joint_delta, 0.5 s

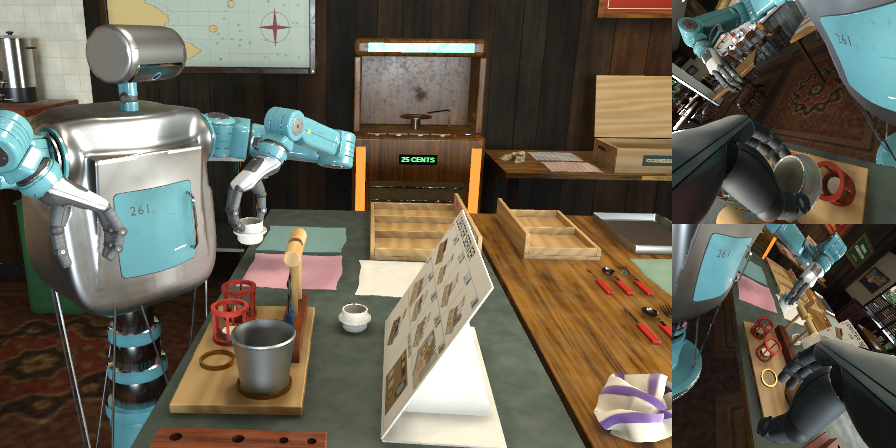R joints 109 80 -85 114 125 -78 -45, 377 -299 263, 0 -1 -100, 17 99 0, 50, tips 16 14 125, 21 80 126, 4 79 125. L joints 84 46 -62 129 99 -73 -6, 340 83 228, 0 0 -100, -3 100 0, 47, tips 15 -14 124, 21 -76 125, 4 -76 125. Torso joints 327. Base. Camera 1290 -779 601, -61 74 -28, 77 64 1

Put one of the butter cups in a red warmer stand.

R501500501500501500500501t500500500m500500500 L435457424506380558505485t501488499i500507499m500505499
